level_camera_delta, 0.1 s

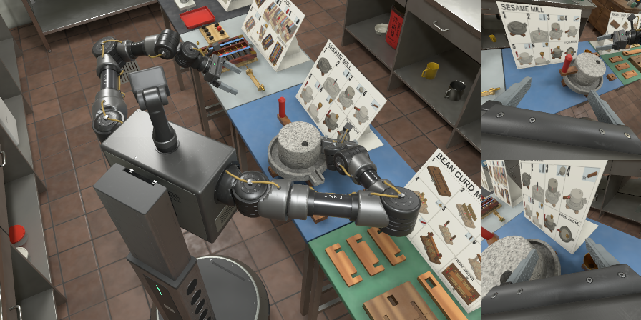R 269 1180 1046, 23 55 81, 96 1 -27, 92. L -98 1070 1277, 81 57 -9, -11 0 -99, 110. Base. Camera 1370, -6 77 64, 100 8 0

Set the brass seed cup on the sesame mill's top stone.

R527541474499514500500 L500500500 B500500500
